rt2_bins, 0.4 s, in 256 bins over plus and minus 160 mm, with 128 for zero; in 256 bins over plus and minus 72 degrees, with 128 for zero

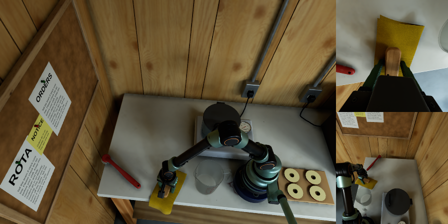R 399 65 15, 2 0 -100, -95 30 -2, 50. Camera 365 428 1112, 5 -59 -81, -99 -10 1

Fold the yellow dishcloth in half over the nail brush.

0 128 137 128 128 128 128 95
